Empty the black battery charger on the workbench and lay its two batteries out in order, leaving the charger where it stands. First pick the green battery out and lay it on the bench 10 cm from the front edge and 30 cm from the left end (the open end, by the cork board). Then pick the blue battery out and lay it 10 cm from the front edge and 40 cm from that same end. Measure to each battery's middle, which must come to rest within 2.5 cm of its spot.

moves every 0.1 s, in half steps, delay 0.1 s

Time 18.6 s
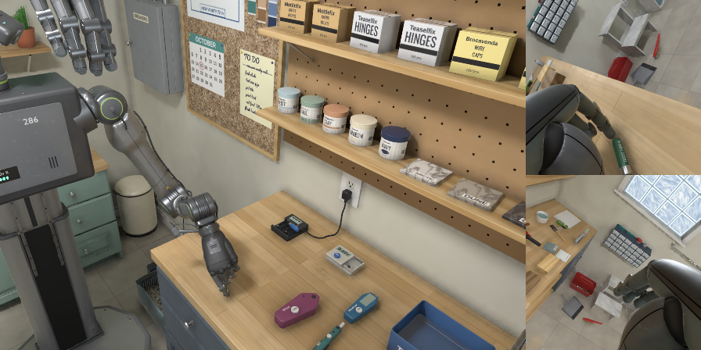C531 R437538396500600500565500424114t518487647i525624648m505625649r485625645l467623622e363547423 L477728470527596509471499596040t519484648i518406649m507446575r488449567l474450561e424714558

L518412527501492496500t499498500m500502508r500501505l501502506
L542424557503488494500m500502509r500501504l500502504
L560448582505484493500m500500507r500502507l501503504
L576472599505484493500t500499500m500500505l501502504
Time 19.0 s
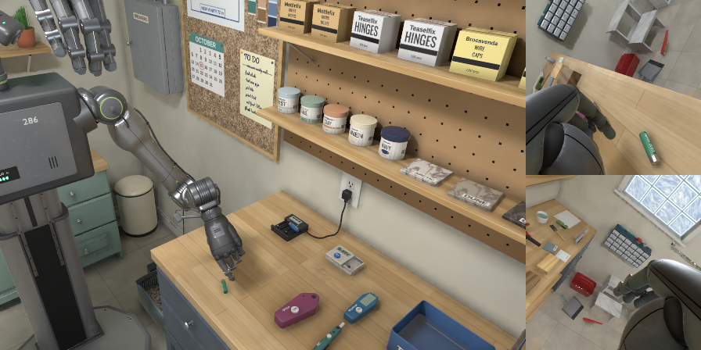C531 R437538396500600500565500424114t518487647i525624648m505625649r485625645l467623622e363547423 L482716475529595511466499594037t518482648i518407649m507449584r488451572l474453565e434708561

L581484606505482493500r500501505
L583492606503484492500m500500502
L583494604504484490500l500499502
L585494606504484490500r500500501
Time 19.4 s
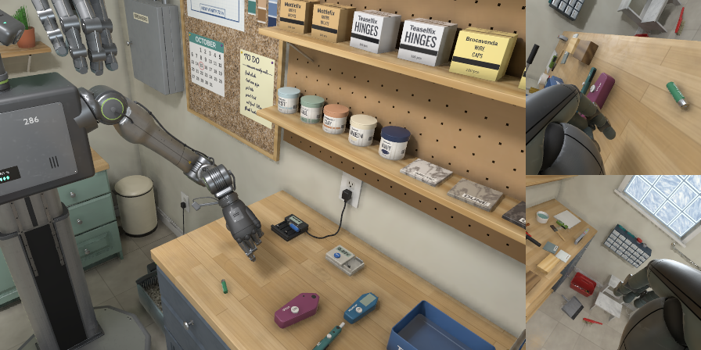C531 R437538397500600500565500424114t518487647i525624648m505625649r485625645l467623622e363547423 L496714493531594516457499590036t518482648i518407649m507449588r488452578l475454569e445694581

L585494606504482490500
L584494608505482493500
L584496608505482493500
L584496608504484490500
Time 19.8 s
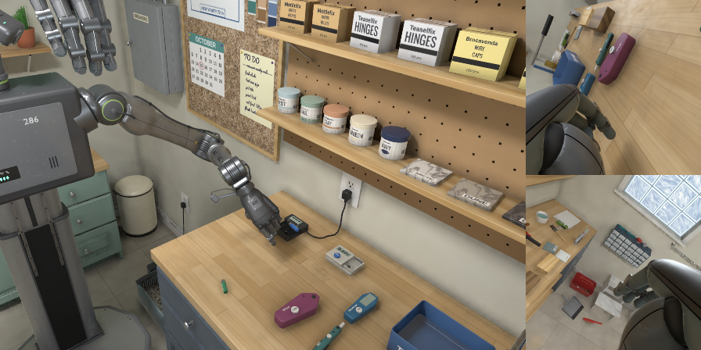C531 R437538396500600500565500424114t518487647i525624648m505625649r485625645l467623622e363548423 L511713511533592522448498585037t518481648i518407649m507448588r488452579l474454571e450677599

L583496606504484490500
L579494601504484490500
L574494594503484492500
L559496576503488492500
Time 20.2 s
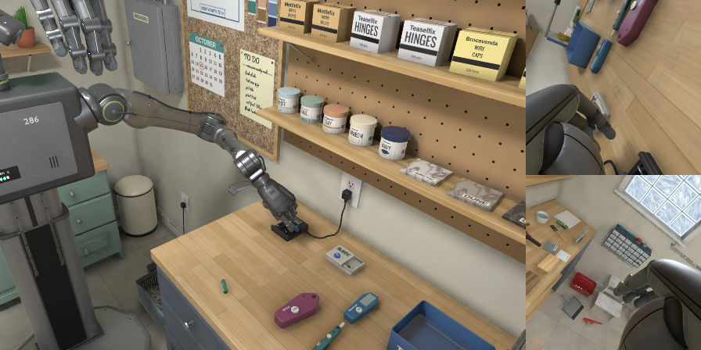C531 R437538397500600500565500424114t518487647i525624648m505625649r485625645l467623622e363548423 L526713529535590527440499580036t518481648i518407649m507448588r488452579l474453571e452661610

L542496555503490494500
L521496532
L510496516
hold
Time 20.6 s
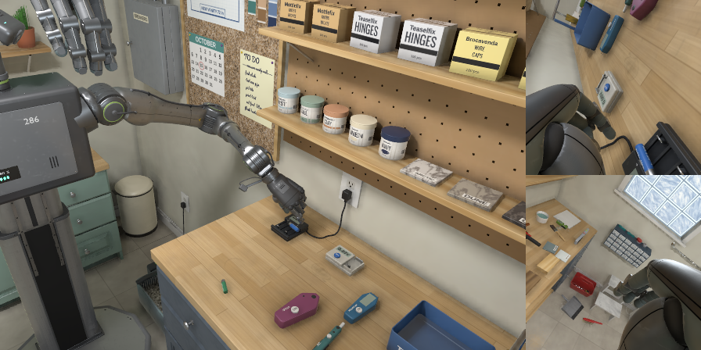C531 R437538396500600500565500424114t518487647i525624648m505625649r485625645l467623622e363548423 L534713538535589530436500577036t518481648i518407649m507448588r488452579l474453571e453654614

hold
hold
L496512501
L496528501500498498500
L496548499500496498500
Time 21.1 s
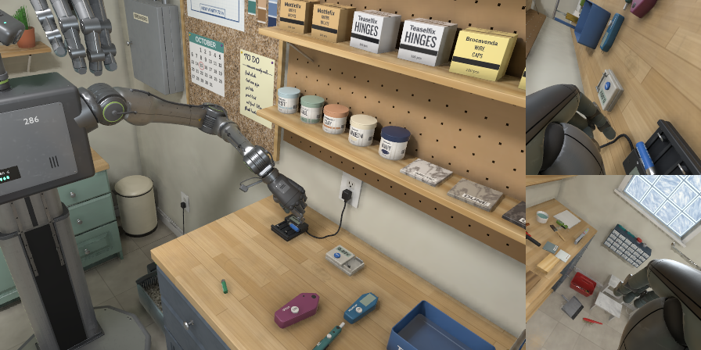C531 R437538396500600500565500424114t518487647i525624648m505625649r485625645l467623622e363548423 L534714538536588530436500577036t518481648i518407649m507448588r488452579l474453571e453654614

L496556499498496498500
L496552499
L496538501
L496522501500500498500
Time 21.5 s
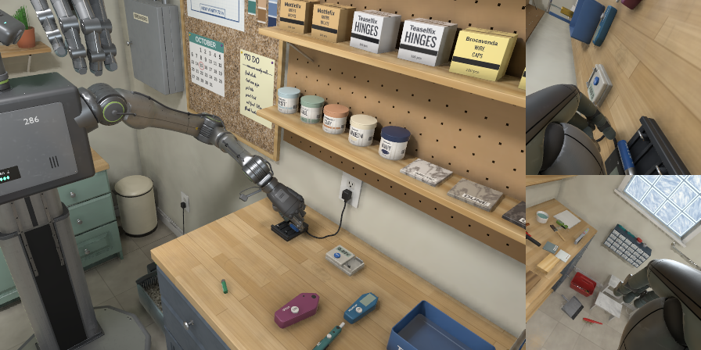C531 R437538396500600500565500424114t518487647i525624648m505625649r485625645l467623622e363548423 L534723538536588530434501575036t518481648i518407649m507448588r488452579l474453571e449664612

hold
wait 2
Lt500499500i499501500
L500498500t500495500i499504500
Li500504500
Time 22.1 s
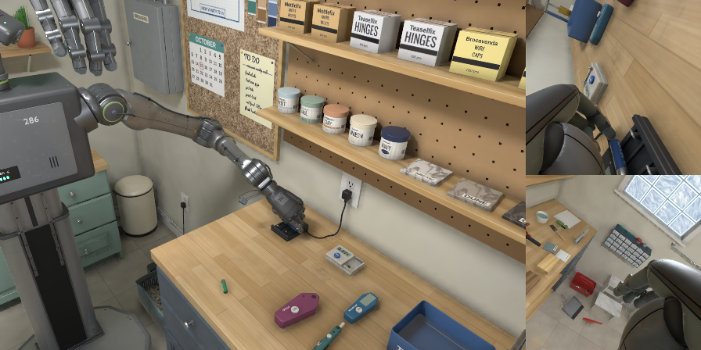C531 R437538396500600500565500424114t518487647i525624648m505625649r485625645l467623622e363548423 L534725538536588530434501575036t518481648i518407649m507448588r488452579l474453571e448667611

Lt500496500i500504500
Lt500496500i500504500
L496494501t500501500i500500501
L496486501t500496499i500504500r500500499
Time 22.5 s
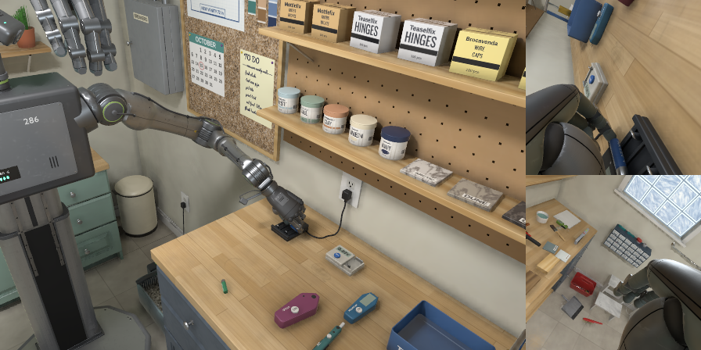C531 R437538396500600500565500424114t518487647i525624648m505625649r485625645l467623622e363548423 L534725538536588531434501575030t518477648i518411649m507448588r488452579l474453571e448668611

L496472499t500491498i501509498m500500497r500500497l501499497
L493446495t501487498i502513498m500500496r500500496
L490428486m500500496r500500496l501499497
L486430476t501486498i501513498m500500496r500500497l501500497
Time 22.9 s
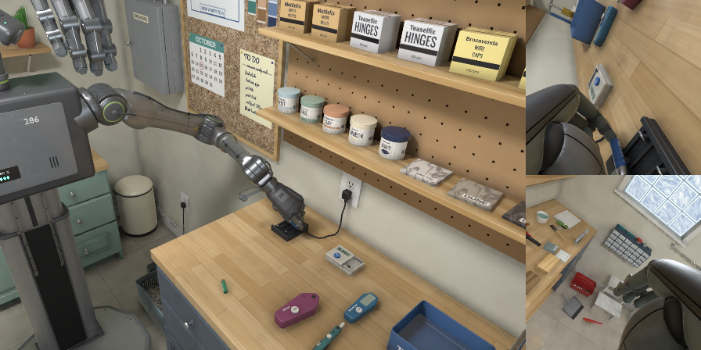C531 R437538396500600500565500424114t518487647i525624648m505625649r485625645l467623622e363548423 L534720538536588530434501575028t518476648i518412649m507448585r488452575l475453568e449664612

L485448469m500500496r500500497l500500497
L488470476m500500496r500500497l500500497
Lm500500496r500499497l500499497
Lm500500496r500499497l500499497
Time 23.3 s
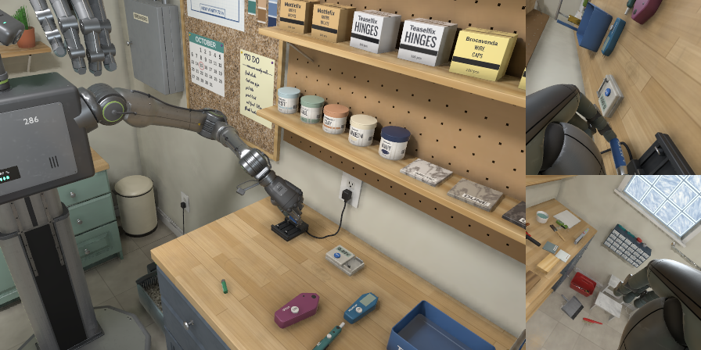C531 R437538396500600500565500424114t518487647i525624648m505625649r485625645l467623622e363548423 L532712533536588531434501575028t518476648i518412649m507448579r489452571l475452564e453659612

L496496499
Lm500499498r499499498l500499498
hold
hold
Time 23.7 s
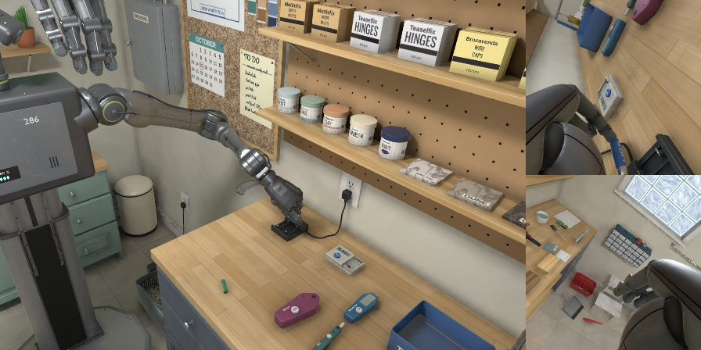C531 R437538397500600500565500424114t518487647i525624648m505625649r485625645l467623622e363548423 L532712533536588531434501575028t518476648i518412649m507448576r488451568l474451561e453659611

Lm500499499r500498499
L496496499
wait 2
L488498484500502500500
L481500463500504502500
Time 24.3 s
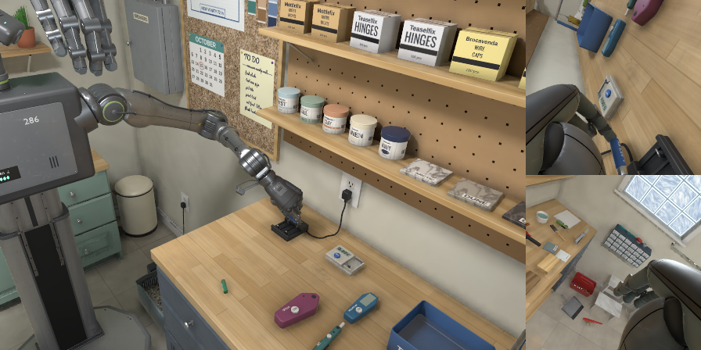C531 R437538396500600500565500424114t518487647i525624648m505625649r485625645l467623622e363548423 L532712533536588531434501575029t518476648i518412649m507446575r488449567l474451561e453659611

L466502432497510506500
L456504406497514508500
L446506388495516507500
L442506378495518507500
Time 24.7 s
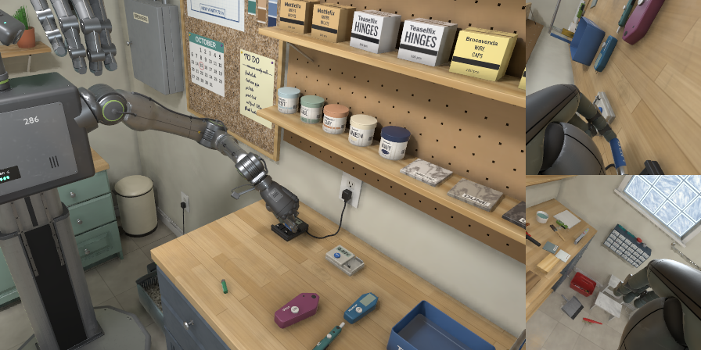C531 R437538396500600500565500424114t518487647i525624648m505625649r485625645l467623622e363548423 L526713521535590527439500579029t518476648i518412649m507446575r488449567l474451561e453667605

L438506375495520509500
L438506375495520509500
L438506375495520509500
L439506373495518509500
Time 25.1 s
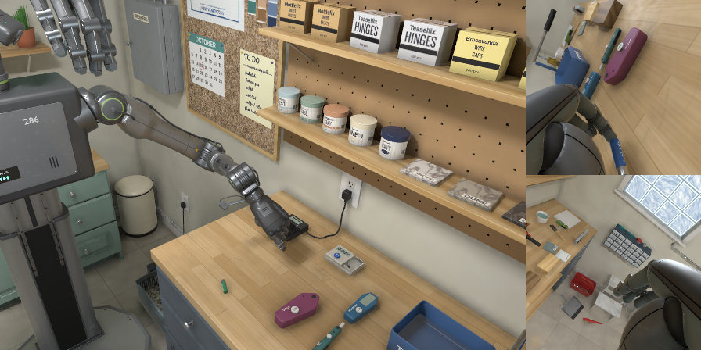C531 R437538396500600500565500424114t518487647i525624648m505625649r485625645l467623622e363547423 L516715500533592521448500585029t518476648i518412649m507446575r488449567l474451561e452682589

L439504373495518509500
L437502371495518509500
L439502371495520509500
L439506373496520510500
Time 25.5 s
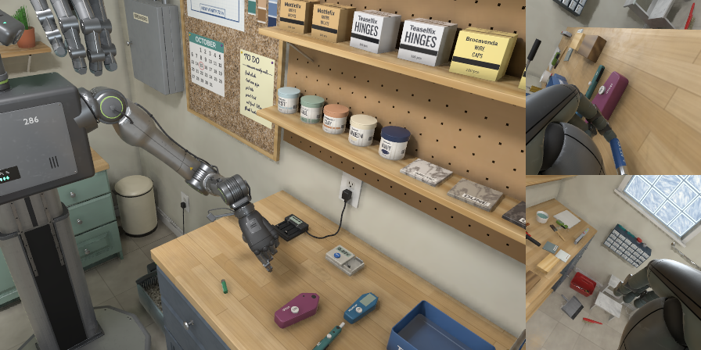C531 R437538396500600500565500424114t518487647i525624648m505625649r485625645l467623622e363547423 L506716478530594515457500590029t518476648i518412649m507446575r488449567l474451561e449695569

L440514375496518510500
L442524380497514508500
L452542402
L464556430498504502500
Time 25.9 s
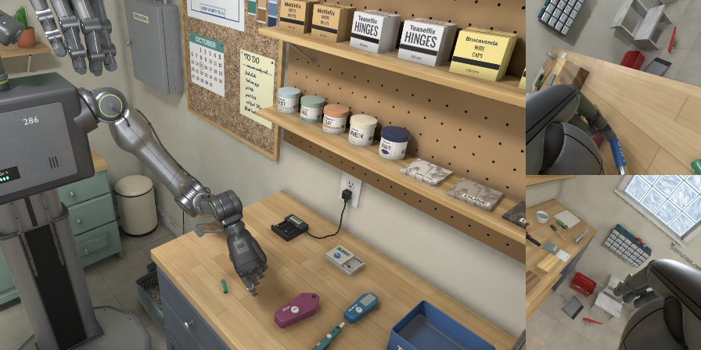C531 R437538396500600500565500424114t518487647i525624648m505625649r485625645l467623622e363547423 L496720457526596510466499594029t518476648i518412649m507446575r488449567l474451561e442704547

L478556462
L486542484
L495524495
L496510499
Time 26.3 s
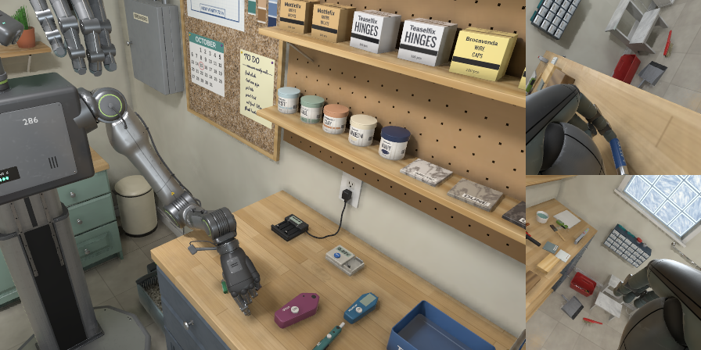C531 R437538396500600500565500424114t518487647i525624648m505625649r485625645l467623622e363547423 L493729450526596510467499594029t518476648i518412649m507446575r488449567l474451561e434709537

hold
hold
Lt500490498i501510498
Lt500497500i500503500
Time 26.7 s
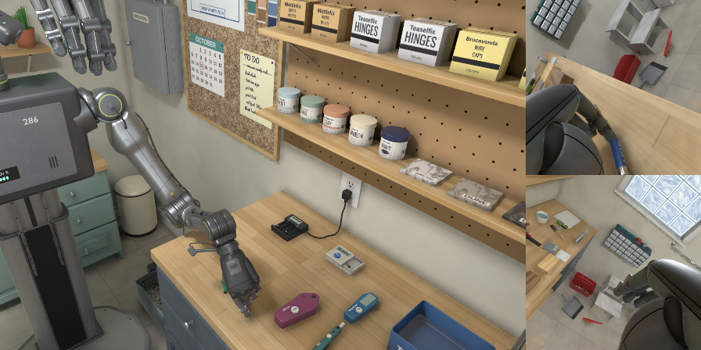C531 R437538396500600500565500424114t518487647i525624648m505625649r485625645l467623622e363547423 L493729450526596509467500594029t518476648i518412649m507446575r488449567l474451561e433709537

Lt501500500i500499500
Lt500501500
Li500499500
Lt500501500
Lt500503500i500497500
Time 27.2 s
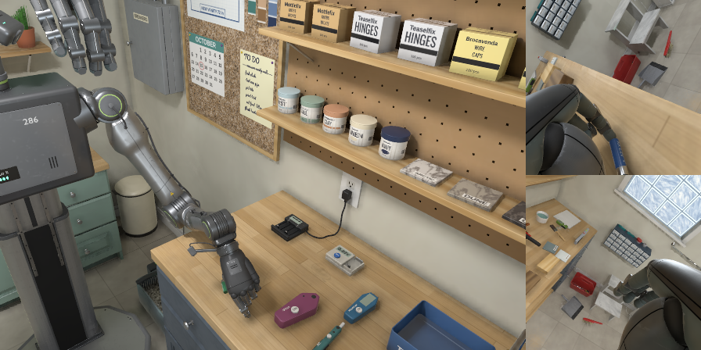C531 R437538396500600500565500424114t518487647i525624648m505625649r485625645l467623622e363547423 L493729450526596509467500594031t518477648i517410649m507446575r488449567l474451561e433709538

Lt501508500i501493500m500501504r500501502l500501502
Lt501511500i501489500m500501507r500504504l500501504
Lt501510500i501490500m500500507r500502507l501503505
Lt500505500m500500507r500501505l501502506
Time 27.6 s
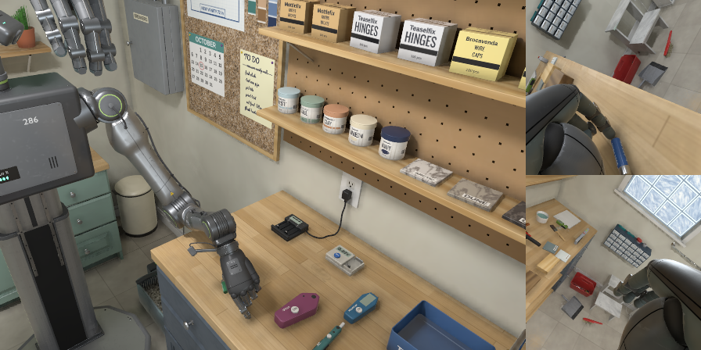C531 R437538396500600500565500424114t518487647i525624648m505625649r485625645l467623622e363547423 L493729450526596509467500594041t518484648i518404649m507447579r488451569l474451563e433709538

Lt499500500m500501506r500501504l500500504
L498496500t500497500i500499500m500501505r500500505l500500504
L498484500t500497500i500502500
L498468502t500492500i500508500m500500499r500499501l501500500
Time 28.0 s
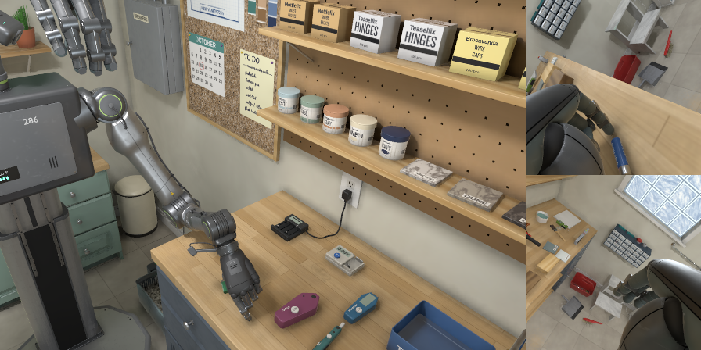C531 R437538396500600500565500424114t518487647i525624648m505625649r485625645l467623622e363547423 L493729450526596509467500594047t518488648i518399649m507448587r488453576l474453569e433709538

L495442503t500488499i500513499m500500496r500500496l501499497
L493422509t500501500i500501500m500500501r500500501l500500501
L487406520t500506500r500500502
L483398534l500500502
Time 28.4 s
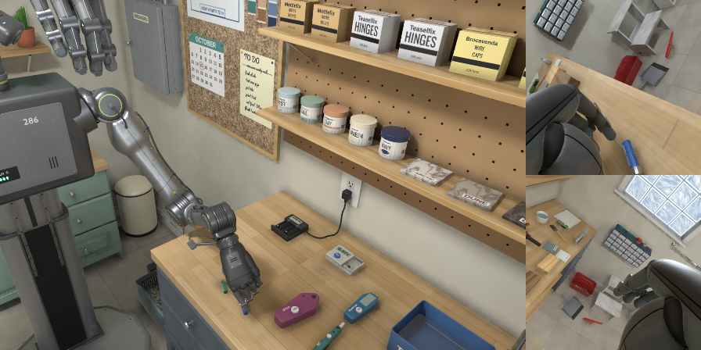C531 R437538396500600500565500424114t518487647i525624648m505625649r485625645l467623622e363547423 L493722451526596509467500594034t518479648i518408649m507448586r488453576l475453569e437707538

L477404543
L476418549l501500500
L479438541
L483456532
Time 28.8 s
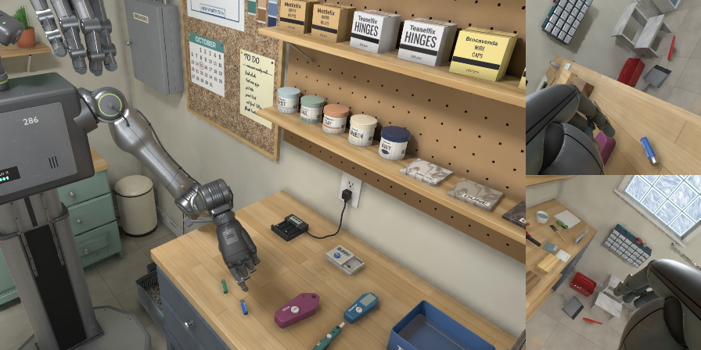C531 R437538396500600500565500424114t518487647i525624648m505625649r485625645l467623622e363547423 L490706457527596509467500594043t518486648i518403649m507448588r488452579l475453571e445702542

L489474519
hold
hold
hold
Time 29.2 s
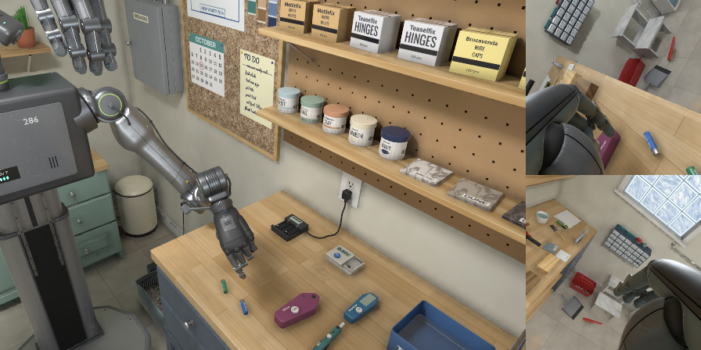C531 R437538396500600500565500424114t518487647i525624648m505625649r485625645l467623622e363547423 L488701461526596509467500594043t518486648i518403649m507448588r488452579l475453571e448699546

hold
hold
hold
hold
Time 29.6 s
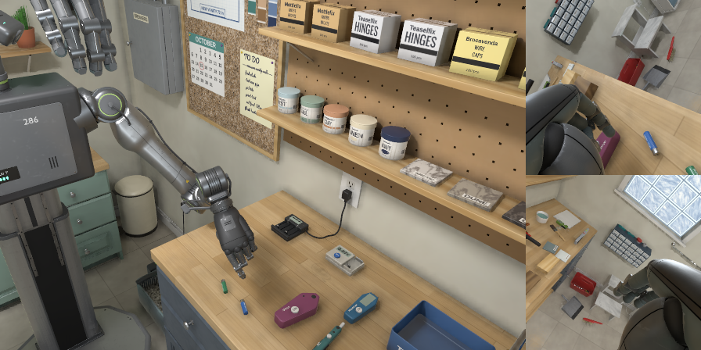C531 R437538396500600500565500424114t518487647i525624648m505625649r485625645l467623622e363547423 L488701461526596509467500594043t518486648i518403649m507448588r488452579l475453571e449699546

hold
hold
hold
hold
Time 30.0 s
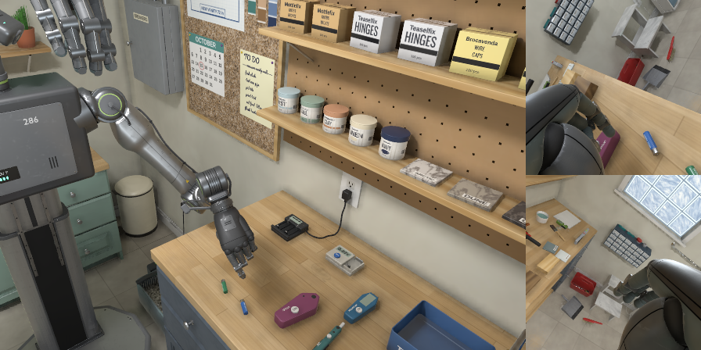C531 R437538396500600500565500424114t518487647i525624648m505625649r485625645l467623622e363547423 L488701461526596509467500594043t518486648i518403649m507448588r488452579l475453571e449699546

done
